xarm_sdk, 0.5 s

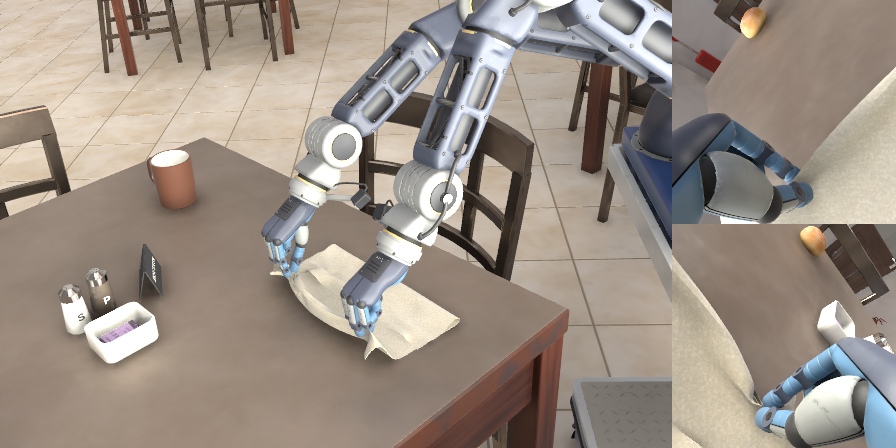R 870 125 797, 5 4 -100, 73 68 7, 0, tips 12 32 104, 14 43 105, 6 38 53, -8 36 47. L 741 285 804, 4 4 -100, -73 -68 -6, 0, tips 13 -32 104, 14 -45 105, 6 -38 55, -9 -36 48. Camera 656 1148 1501, 11 -85 -52, -99 -8 -8
right.set_servo_cartesian([870.1, 124.9, 797.2, 176.3, 0.1, 132.6])
right.set_gripper_position(0)
right.move_thumb(12.3, 32.1, 104.1)
right.move_index(14.4, 43.4, 105.1)
right.move_middle(5.6, 37.6, 52.5)
right.move_ring(-8.3, 36.2, 46.6)
left.set_servo_cartesian([740.7, 285.3, 804.3, -176.7, 0.1, -47.3])
left.set_gripper_position(0)
left.move_thumb(12.8, -32.4, 104.4)
left.move_index(13.8, -44.5, 105.2)
left.move_middle(5.6, -37.7, 54.6)
left.move_ring(-8.7, -35.6, 48.1)

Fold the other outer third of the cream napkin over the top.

right.set_servo_cartesian([846.9, 104.4, 803.6, 163.1, 0.1, 132.6])
right.move_thumb(13.5, 39.4, 102.0)
right.move_index(15.5, 35.6, 102.0)
right.move_middle(5.6, 37.6, 52.4)
left.set_servo_cartesian([699.4, 246.9, 818.1, -162.6, -0.1, -47.4])
left.set_gripper_position(5)
left.move_thumb(13.6, -40.2, 101.8)
left.move_index(14.9, -36.9, 102.3)
left.move_middle(5.7, -37.7, 54.5)
left.move_ring(-8.7, -35.5, 48.6)
